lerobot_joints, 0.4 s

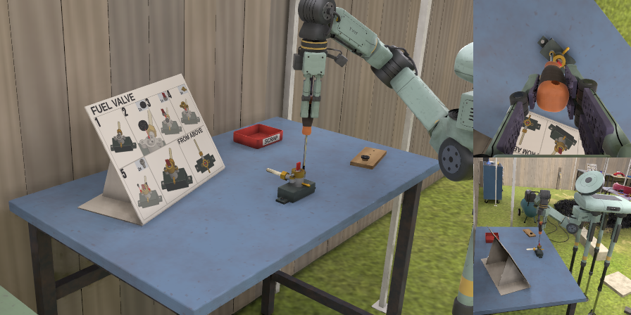R joints 22 113 -57 100 -59 115 -138, 560 222 236, 0 0 -100, -76 65 0, 32. Torso joints 585. Base. Camera -384 1311 631, 70 -63 -35, -66 -75 3
{"j1.pos": 22.3, "j2.pos": 112.6, "j3.pos": -56.9, "j4.pos": 99.9, "j5.pos": -59.2, "j6.pos": 115.4, "j7.pos": -138.1, "grip.pos": 27, "t1.pos": 585.3, "forward.pos": 0.0, "left.pos": 0.0, "turn_left.pos": 0.0}

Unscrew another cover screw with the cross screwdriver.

{"j1.pos": 22.5, "j2.pos": 112.9, "j3.pos": -57.1, "j4.pos": 99.8, "j5.pos": -58.9, "j6.pos": 115.1, "j7.pos": -165.3, "grip.pos": 0, "t1.pos": 584.4, "forward.pos": -0.1, "left.pos": 0.0, "turn_left.pos": 0.0}
